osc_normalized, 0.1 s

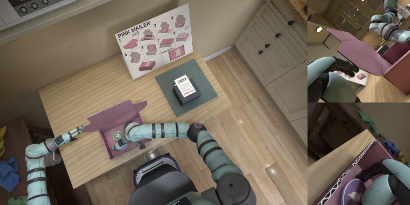R 380 80 885, 0 2 -100, -2 100 2, 66, tips 13 0 104, 18 75 107, 3 83 105. L 522 241 980, 9 -61 -79, -11 78 -62, 81, tips 12 10 103, 18 -89 104, 3 -90 105. Base. Camera 262 -54 1940, 24 -12 -96, -45 -89 0

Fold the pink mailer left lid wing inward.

[0.000, 0.000, 0.000, 0.000, 0.000, 0.000, -0.28, 0.000, 0.000, 0.000, 0.000, 0.000, 0.000, 0.000, 0.000, 0.000, -0.019, -0.002, -0.004, 0.000, 0.000, 0.000, -0.99, 0.000, 0.000, 0.000, 0.000, 0.000, 0.000, 0.000, 0.000, 0.000, 0.000, 0.000, 0.000]
